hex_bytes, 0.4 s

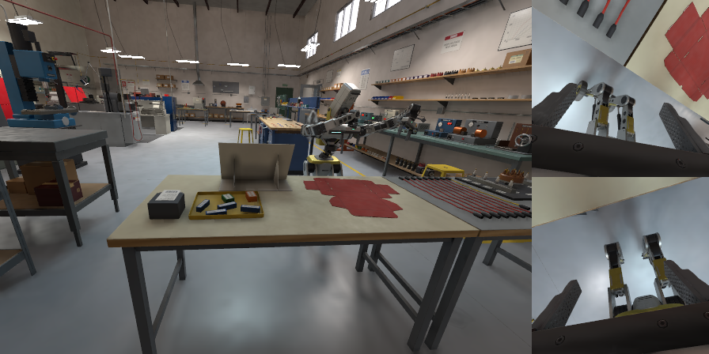R 627 265 1626, 0 100 0, -100 0 -8, 110. L 997 193 1605, -30 93 -21, -83 -36 -43, 110. Base. Camera 485, 1 32 95, 100 -5 0

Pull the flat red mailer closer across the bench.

8008008008008008000007E890894462679B777000800800800
